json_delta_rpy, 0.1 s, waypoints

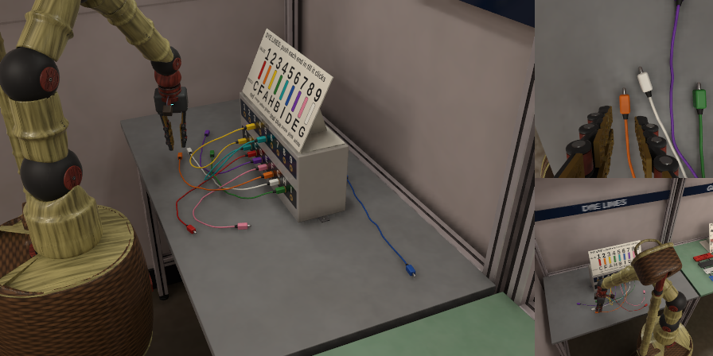R 391 372 922, 4 15 -99, 95 -32 -1, 24. Base. Camera 83 -1185 1737, 31 80 -52, 93 -38 -3

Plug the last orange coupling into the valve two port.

{"arm": {"position": {"x": 0.0, "y": -0.9, "z": -3.8}, "rotation": {"roll": 0.1, "pitch": -0.2, "yaw": -0.1}}, "base": {"forward": 0.0, "left": 0.1, "turn_left": 0.0}}
